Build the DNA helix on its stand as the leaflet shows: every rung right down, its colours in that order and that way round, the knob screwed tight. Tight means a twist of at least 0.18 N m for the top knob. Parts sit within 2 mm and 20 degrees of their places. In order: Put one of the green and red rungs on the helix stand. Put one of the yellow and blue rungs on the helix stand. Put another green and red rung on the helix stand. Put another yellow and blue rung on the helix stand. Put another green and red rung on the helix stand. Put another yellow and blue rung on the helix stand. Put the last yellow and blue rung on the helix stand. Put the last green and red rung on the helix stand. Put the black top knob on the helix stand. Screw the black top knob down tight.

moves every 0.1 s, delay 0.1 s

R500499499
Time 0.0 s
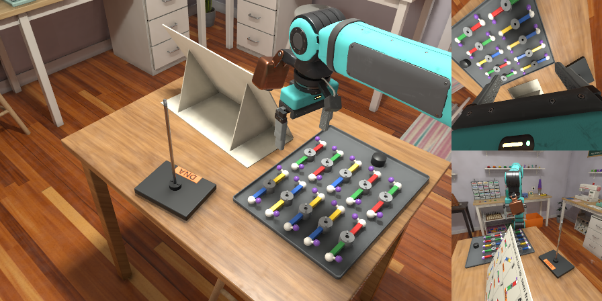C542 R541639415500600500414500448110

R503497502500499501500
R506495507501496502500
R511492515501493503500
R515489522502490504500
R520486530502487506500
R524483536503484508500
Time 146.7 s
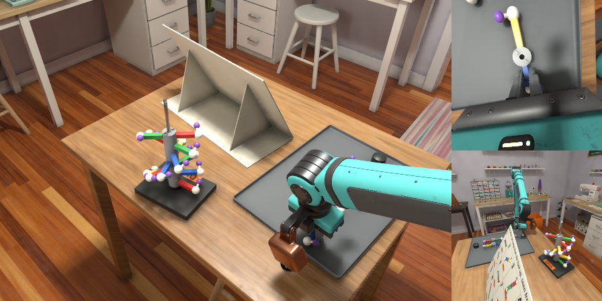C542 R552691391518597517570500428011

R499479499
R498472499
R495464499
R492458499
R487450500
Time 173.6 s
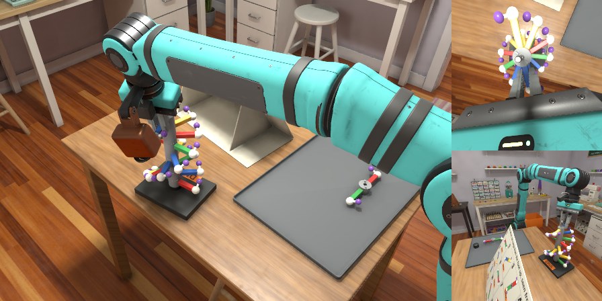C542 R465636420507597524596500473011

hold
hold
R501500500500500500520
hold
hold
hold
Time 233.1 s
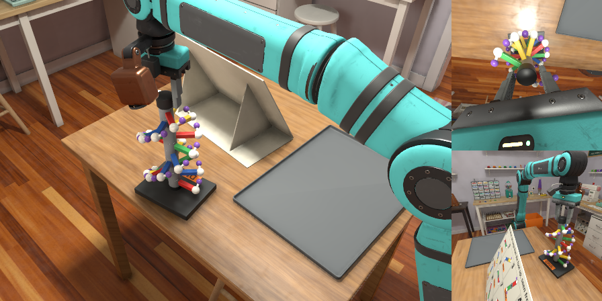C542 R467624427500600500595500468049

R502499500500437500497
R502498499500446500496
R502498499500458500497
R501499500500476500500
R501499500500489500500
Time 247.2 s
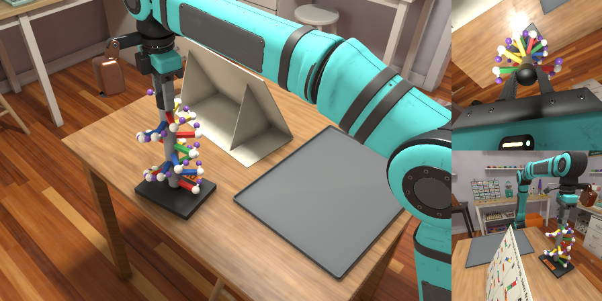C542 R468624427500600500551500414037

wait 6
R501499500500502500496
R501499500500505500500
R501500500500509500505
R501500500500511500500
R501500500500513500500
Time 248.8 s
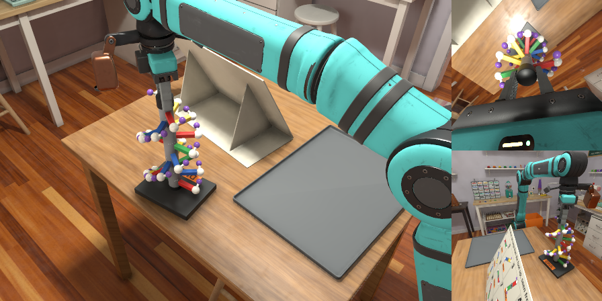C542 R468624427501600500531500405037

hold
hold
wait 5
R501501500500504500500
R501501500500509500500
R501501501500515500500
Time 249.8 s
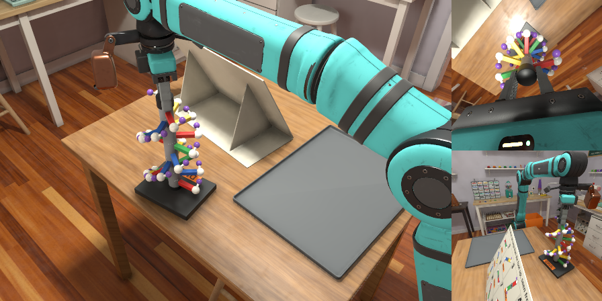C542 R468624427501600500527500404037

R500501501500520500500
R500501501501523500500
R500501501501524500500
R501501501501520500500
R501501501501516500500
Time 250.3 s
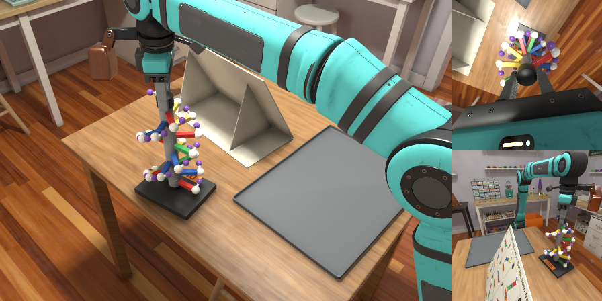C542 R467624427501600499497500400037

hold
hold
hold
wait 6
R501500501501504500500
R501500501501507500500
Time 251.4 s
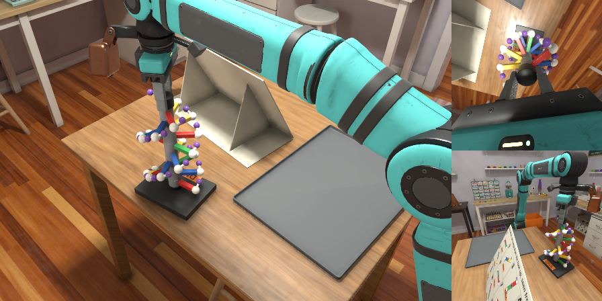C542 R467625427501600500486500401037

R501500501501512500500
R501500501501516500500
R501500501501519500500
R501500501501519500500
R501500501501516500500
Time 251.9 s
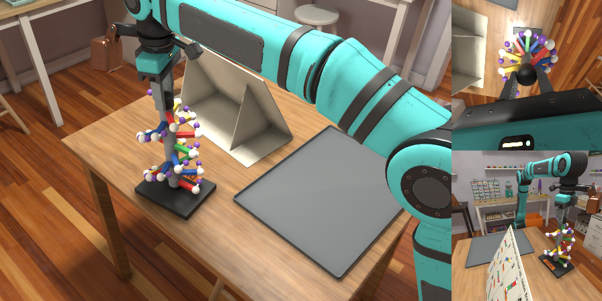C542 R467625427501600499469500405037

R500500501501512500500
R500500501501507500500
hold
hold
hold
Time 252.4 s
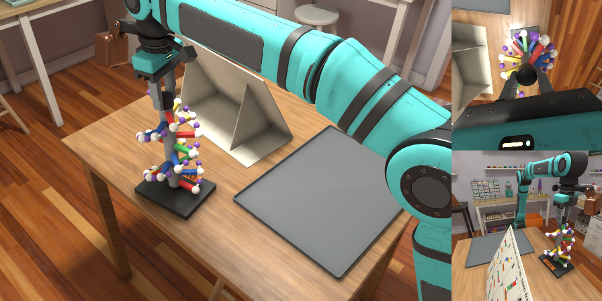C542 R467624427501600499453500412037

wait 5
R501501500501504501500
R501501500501509501500
R501501500501516500500
R501501500500520500500
R501501500500523500500
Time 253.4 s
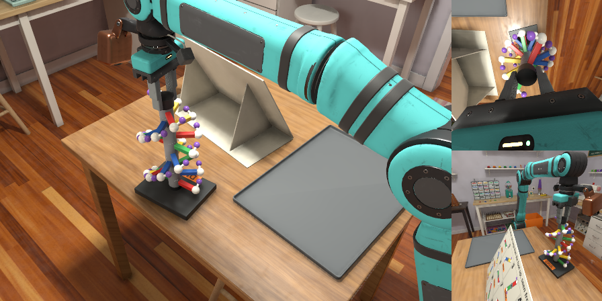C542 R467625427500600500443500418037

R501501500500523500500
R501501500500520500500
R501501500500516500500
R501501500500510500500
hold
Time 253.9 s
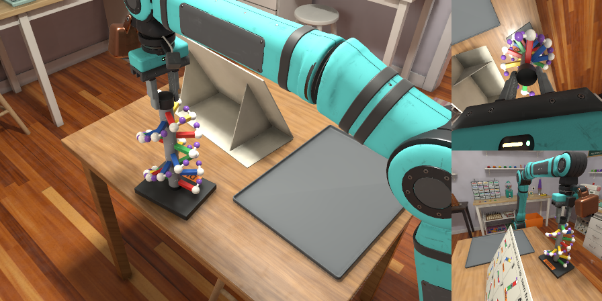C542 R467625427500600500422500438037

hold
hold
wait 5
R501500500500509500508
R501500500500521500500
R501500500500537500500
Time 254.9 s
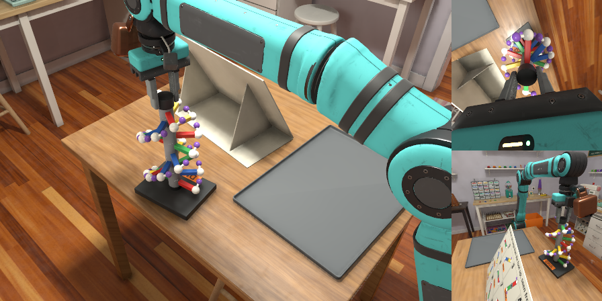C542 R467625427500600500419500441037

R501500500500548500500
R501500500500555500500
R501500500500558500500
R501500500500559500500
R501500500500557500500
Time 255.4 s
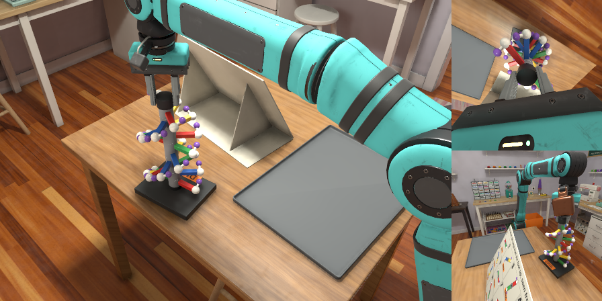C542 R467625427500600499401500514037

R501500500500549500500
R501500500500538499500
R501500500500523499500
hold
hold
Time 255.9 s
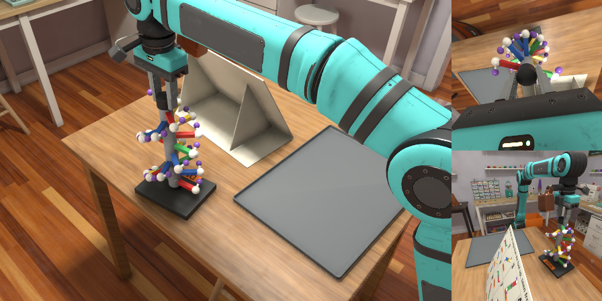C542 R467625427500600499425501566037

hold
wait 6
R501500500501509501500
R501500500501520500500
R501500500501535500500
R501500500500546500500
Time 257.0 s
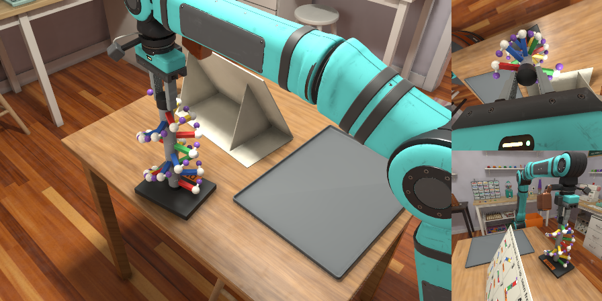C542 R467625427500600500437500578037

R501500500500553500500
R501500500500556500500
R501500500500556500500
R500500500500555500500
R500500500500547500500
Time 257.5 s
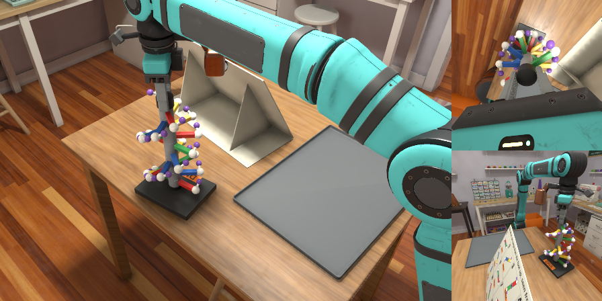C542 R467625427500600500510500599037

R500500500500537500500
R501500500500522500500
hold
hold
hold
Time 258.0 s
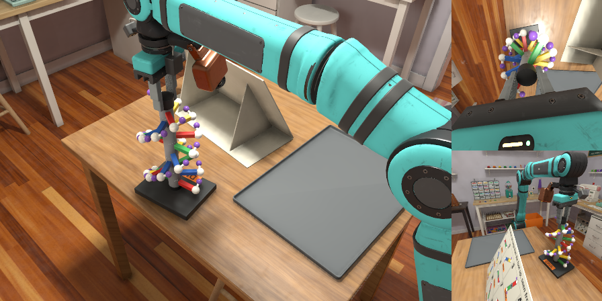C542 R467625427500600500550500587037

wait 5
R501499500
R501498500500500501514
R501498500501500501512
R501498500
hold
R501499499500498500500
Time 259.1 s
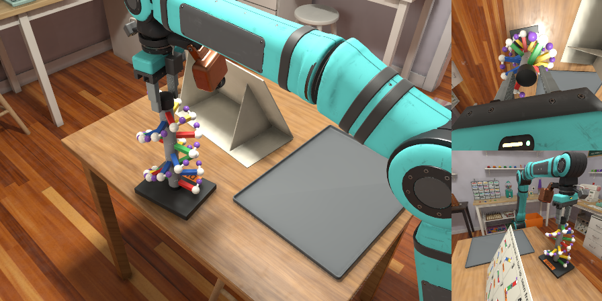C542 R467625428499600500550500587049

R501499500500489500500
R501498499500477500500
R502498500500461500500
R502498500500448500500
R502499500500439500500
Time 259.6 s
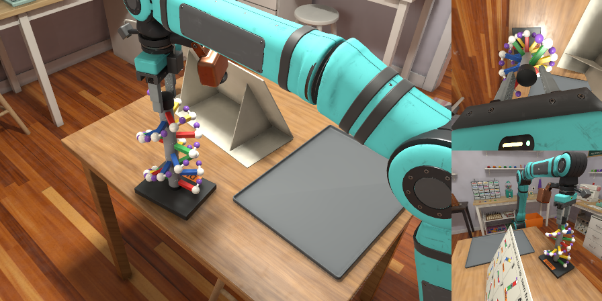C542 R467625428500600500529500596049

R501499499500436500500
R501499499500436500500
R501498499500436500500
R501498500500436500500
R501498500500435501500
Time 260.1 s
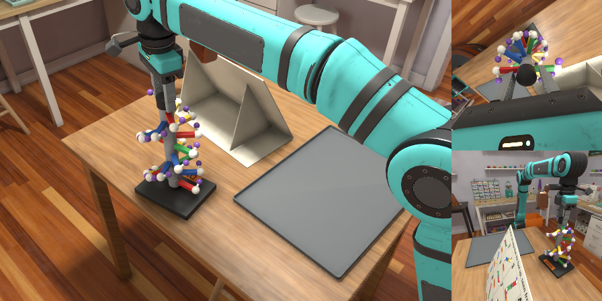C542 R467625427500600499441501581049

R501498499500436501500
R502498499501436501500
R502498499501436501500
R502499500500436500500
R501499500500436500500
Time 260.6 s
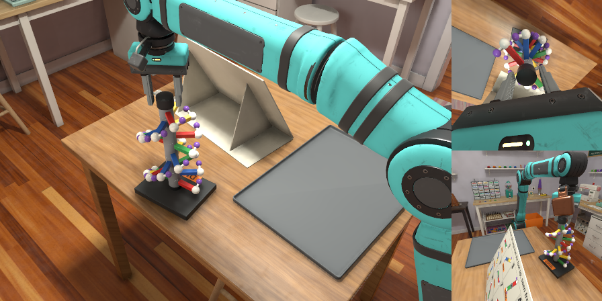C542 R467624427500600500400500497049

R501499500500436500500
R501498499500435501500
R502498499500435501500
R501499500500436500500
R501499500500436500500
